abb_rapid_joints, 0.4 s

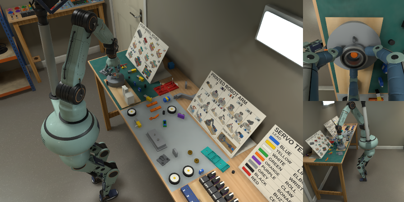R joints -38 20 118 -8 36 74, 316 261 931, -1 0 -100, 87 -50 0, 48, tips 0 -32 146, 28 16 146, -27 16 146. Torso joints 278. Base. Camera -110 -1071 2008, 34 63 -70, 88 -48 -1
MoveAbsJ [-38.3,20.3,118.2,-8.0,36.1,74.4], vmax, fine, tool0;
g_MoveTo 48.2;
Set_thumb [0.0,-31.8,146.2];
Set_index [28.5,16.2,146.3];
Set_middle [-27.3,16.2,146.3];
Set_torso [278.1];
Set_base [0.0,0.0,0.0];

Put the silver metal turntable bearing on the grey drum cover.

MoveAbsJ [-38.5,21.1,118.6,-9.1,34.9,75.5], vmax, fine, tool0;
g_MoveTo 33.2;
Set_thumb [0.0,-18.7,141.7];
Set_index [12.2,6.9,139.8];
Set_middle [-11.8,5.7,140.3];
